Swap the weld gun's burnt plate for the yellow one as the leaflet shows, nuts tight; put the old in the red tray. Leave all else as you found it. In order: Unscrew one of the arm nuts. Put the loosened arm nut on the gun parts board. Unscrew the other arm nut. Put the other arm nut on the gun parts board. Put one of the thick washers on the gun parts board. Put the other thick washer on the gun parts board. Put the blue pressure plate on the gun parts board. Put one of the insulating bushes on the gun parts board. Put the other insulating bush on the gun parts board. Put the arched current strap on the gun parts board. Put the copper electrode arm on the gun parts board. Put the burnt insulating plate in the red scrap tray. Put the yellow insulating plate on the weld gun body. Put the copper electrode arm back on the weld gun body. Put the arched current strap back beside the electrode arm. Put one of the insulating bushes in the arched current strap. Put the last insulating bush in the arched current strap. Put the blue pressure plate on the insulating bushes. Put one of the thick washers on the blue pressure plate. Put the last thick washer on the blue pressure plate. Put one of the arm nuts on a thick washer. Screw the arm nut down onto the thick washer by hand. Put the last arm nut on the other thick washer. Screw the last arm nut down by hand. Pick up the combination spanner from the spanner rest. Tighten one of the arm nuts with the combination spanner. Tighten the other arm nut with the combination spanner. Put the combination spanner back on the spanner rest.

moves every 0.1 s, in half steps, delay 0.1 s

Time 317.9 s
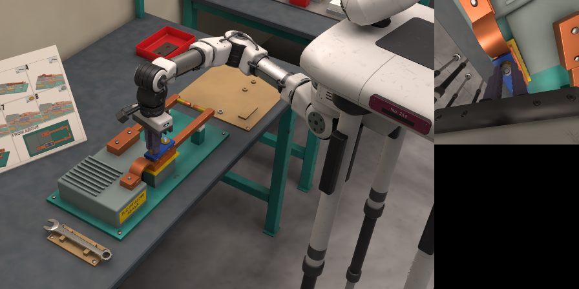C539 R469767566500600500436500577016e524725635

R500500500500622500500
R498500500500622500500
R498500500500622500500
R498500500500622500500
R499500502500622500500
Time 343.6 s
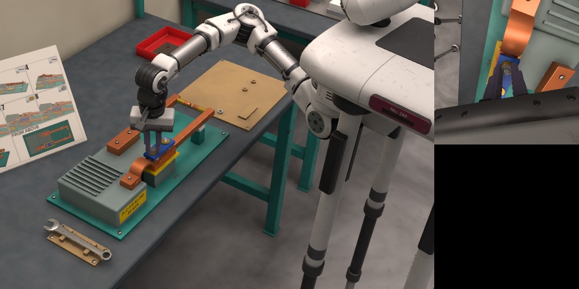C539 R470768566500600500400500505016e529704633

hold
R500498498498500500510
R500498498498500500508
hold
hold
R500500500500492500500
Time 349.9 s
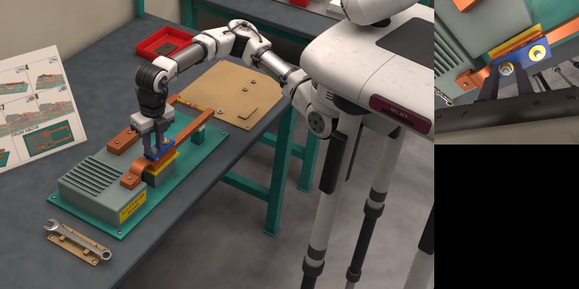C539 R470767566500600500574500567028e526717636

R515470527500496500500
R529474555500492500500
R541488579500490498500
R548498591500488498500
R552506597500488500500
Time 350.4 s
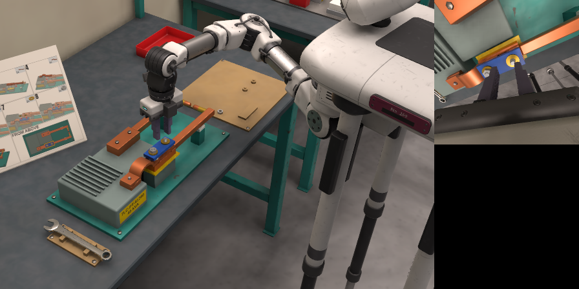C539 R476762578500600500571500571028e534715642

R552506597500488500500
R552504597500488500500e597504545
R552506597500488500500e603486535
R552506597500488500500
R552506597501488498500
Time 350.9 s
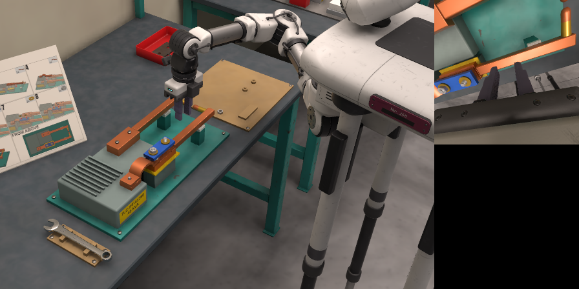C539 R490763602499600500562501578028e559717655

R552506597501488498500
R552506597500488500500e597500512
R552504597500488500500e600486505
R552504597502488500500e588490500
R552512597502486500500
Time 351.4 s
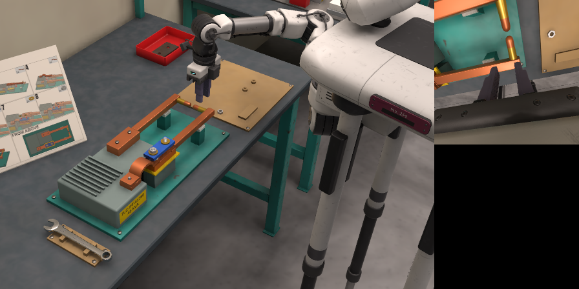C539 R503764627500600500553500585028e585718659

R551522595500486500500
R547542584500484500500
R539562571502484500500
R527584551502484500500
R516592531502486500500
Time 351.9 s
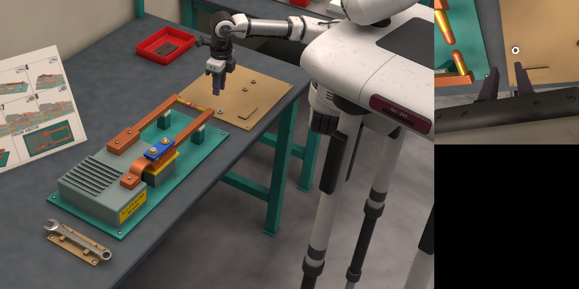C539 R515775648500600500541500591028e603726658

R507578513500490500500
R503554503500494500500
R500526500
hold
R500500500
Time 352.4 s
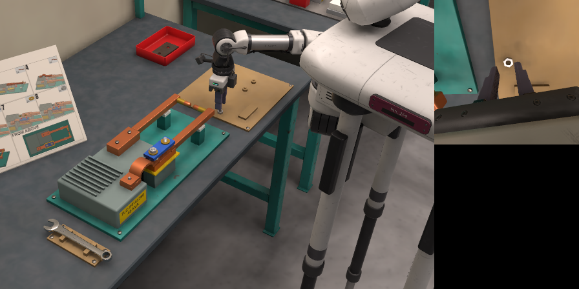C539 R516789651500600500535500594028e606734658

R500500500
R500502500
R500506500
R500512502500502500500
R501522506500506500500
R502530508500506500500
R501532504500504500500
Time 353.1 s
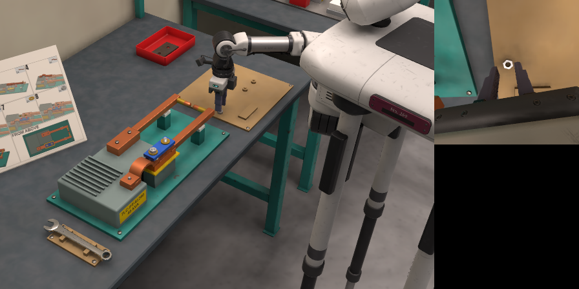C539 R516792651500600500537500593028e606736658

R500530502502502500472
R500518500
R500508500500500500500
hold
hold
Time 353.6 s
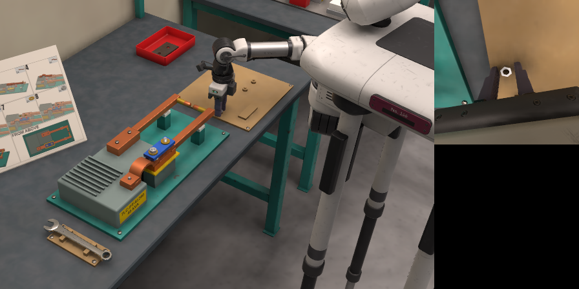C539 R516797652500600500538500592021e606738658

hold
R500504500
R500500500
R500492500
R500480500
R500464498500498500500
R500440498500488500500
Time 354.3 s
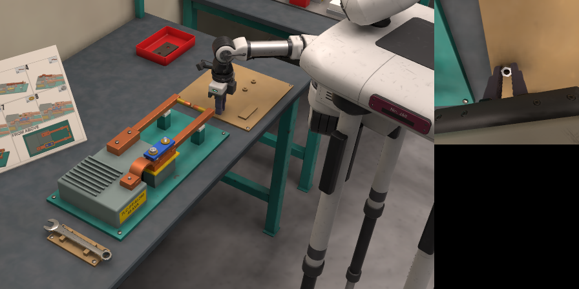C539 R516795652500600500538500592016e606737658

R498414499500478500500
R497396495500472500500
R492392483500468500500
R481402461500462498500
R467418440498458499500
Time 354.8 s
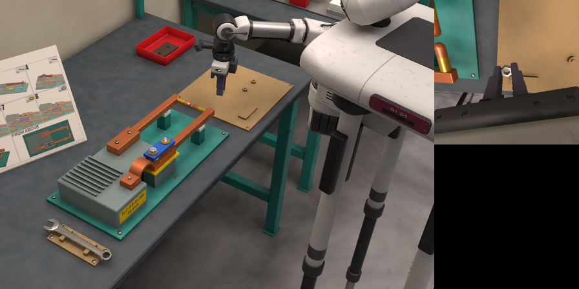C539 R516774650500600500520500598016e605726658

R456446420498460500500
R452470409500464500500
R448488401500466500500
R447496399500468500500
R447502397498468500500
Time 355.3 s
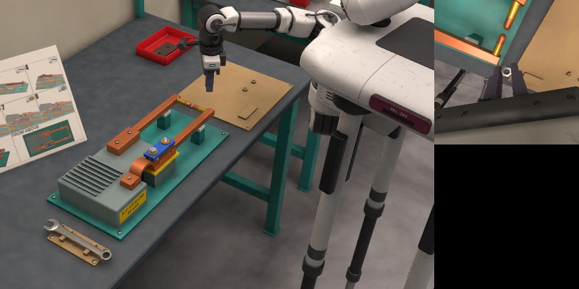C539 R505761631500600500486500599016e589718659

R447502397498470500500
R447500399498470500500
R447500399500470500500
R447500399500468500500
R447500399500468502500
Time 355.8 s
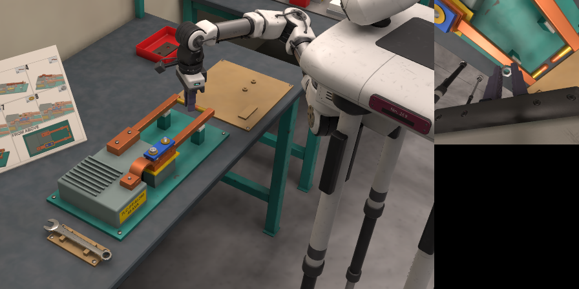C539 R491761605501600500460500592016e564716656

R447500399499470502500
R451500405498472500500
R462500425500478500500
R473500449500484502500
R488500474
